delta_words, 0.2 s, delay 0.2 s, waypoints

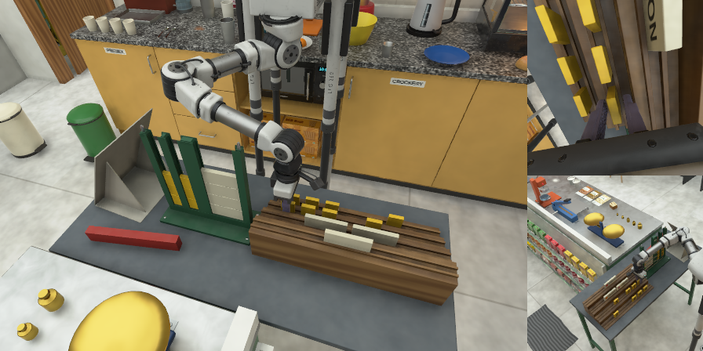R 29 729 598, 0 100 0, -32 0 -95, 26. Base. Camera 803, -4 71 70, 100 6 0

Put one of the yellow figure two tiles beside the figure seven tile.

R up 1 tipnear 1 ccw 1 close 26
